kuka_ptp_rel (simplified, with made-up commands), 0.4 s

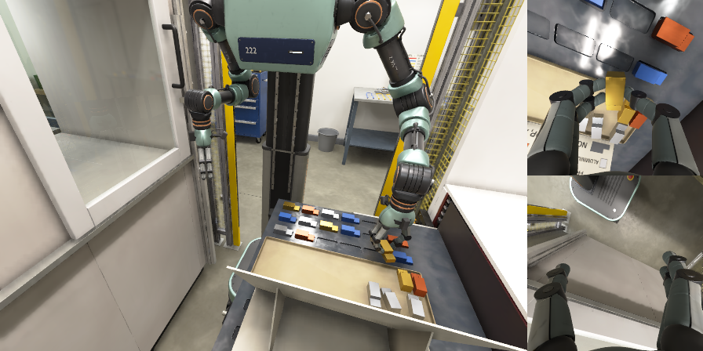R joints -40 -8 137 -6 -96 -37, 207 -221 193, 0 0 -100, 85 52 0, 126, tips 0 -75 146, 12 74 147, -12 74 147. L joints -25 36 99 33 -73 -63, 283 415 82, 0 1 -100, -36 93 1, 20, tips 0 18 145, 12 -19 146, -12 -19 147. Torso joints 923. Base. Camera 888 231 620, -82 -27 -51, -33 94 2

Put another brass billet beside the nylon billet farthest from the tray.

R: PTP_REL {A1 0.15, A2 0.02, A3 -0.09, A4 0.00, A5 -0.10, A6 0.03}
L: PTP_REL {A1 -19.24, A2 5.69, A3 9.66, A4 -0.94, A5 11.75, A6 47.93}
L: GRIP(5.1)
L: SET_thumb({thumb_x 0.0, thumb_y 1.1, thumb_z 1.0})
L: SET_index({index_x 0.0, index_y -1.0, index_z 0.0})
